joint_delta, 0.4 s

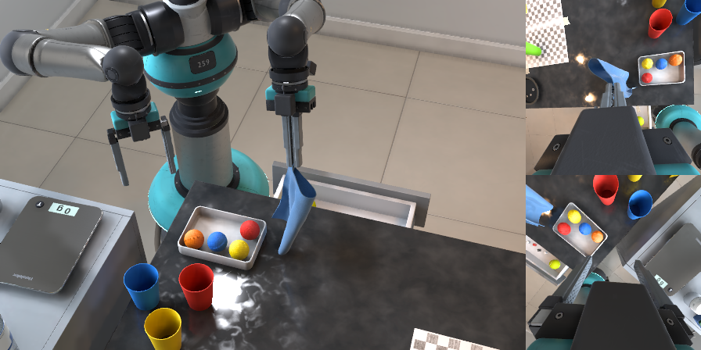R joints 137 51 -116 91 -69 94 -136, 433 -258 952, 18 -2 -98, -14 -99 0, 80. L joints 115 0 -85 37 94 -90 -8, 573 -18 995, 37 -14 -92, -70 -69 -18, 3. Torso joints 27. Camera 1386 -457 1923, -63 29 -72, 45 89 -3

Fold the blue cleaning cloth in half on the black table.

R500501500501499499500500 L458524453515510530472503
